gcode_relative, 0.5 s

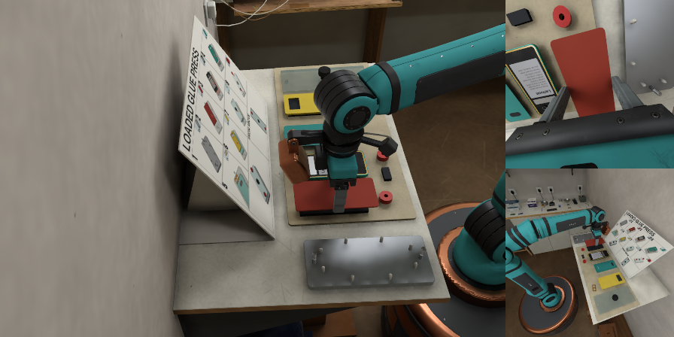R 468 312 69, 0 0 -100, -34 94 0, 74. Camera 380 974 832, 25 -64 -73, -95 -31 -5

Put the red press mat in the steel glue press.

G91 G1 X-65.5 Y82.6 Z-3.7 A0.2 B0.0 C-0.5 S69.4
